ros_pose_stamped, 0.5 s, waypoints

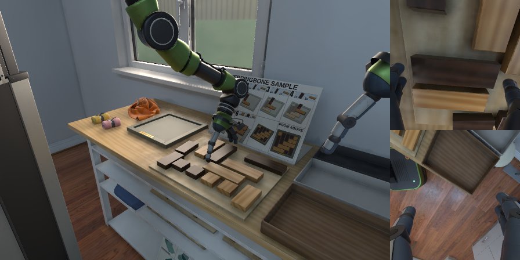R 660 -69 1078, 0 0 -100, 100 0 0, 126, tips 0 -75 146, 12 74 147, -12 74 147. L 434 375 820, 0 0 -100, -61 -79 0, 126, tips 0 86 139, 12 -84 141, -12 -84 141. Base. Camera 384 -430 1269, -6 91 -42, 100 6 -1
right_pose: {position: {x: 0.6598, y: -0.0686, z: 1.0779}, orientation: {x: -0.707, y: -0.707, z: 0.002, w: 0.000}}
right_gripper: {position: 0.1261}
right_thumb: {thumb_x: 0.0000, thumb_y: -0.0748, thumb_z: 0.1456}
right_index: {index_x: 0.0115, index_y: 0.0736, index_z: 0.1467}
right_middle: {middle_x: -0.0115, middle_y: 0.0736, middle_z: 0.1467}
left_pose: {position: {x: 0.4339, y: 0.3750, z: 0.8197}, orientation: {x: -0.947, y: 0.321, z: 0.001, w: 0.001}}
left_gripper: {position: 0.1261}
left_thumb: {thumb_x: 0.0000, thumb_y: 0.0856, thumb_z: 0.1392}
left_index: {index_x: 0.0115, index_y: -0.0844, index_z: 0.1407}
left_middle: {middle_x: -0.0115, middle_y: -0.0844, middle_z: 0.1407}
base: {forward: 0.0000, left: 0.0000, turn_left: 0.000}

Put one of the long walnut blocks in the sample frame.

right_pose: {position: {x: 0.6596, y: -0.0687, z: 1.0780}, orientation: {x: -0.707, y: -0.707, z: 0.002, w: 0.001}}
left_pose: {position: {x: 0.4333, y: 0.3750, z: 0.8073}, orientation: {x: -0.947, y: 0.321, z: 0.001, w: 0.001}}
left_thumb: {thumb_x: 0.0000, thumb_y: 0.0857, thumb_z: 0.1393}
left_index: {index_x: 0.0115, index_y: -0.0848, index_z: 0.1405}
left_middle: {middle_x: -0.0115, middle_y: -0.0848, middle_z: 0.1405}
base: {forward: 0.0000, left: -0.0001, turn_left: 0.000}
